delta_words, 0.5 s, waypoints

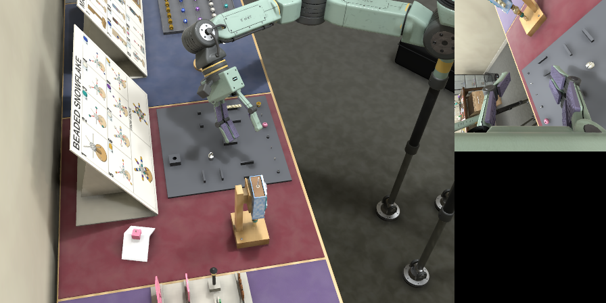R 35 1004 947, 42 68 -60, -71 66 24, 74. Base. Camera 1110, 0 75 66, 100 0 0

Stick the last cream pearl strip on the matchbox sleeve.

R left 19 down 33 away 104 tipaway 16 ccw 21 tipleft 23 B500500500
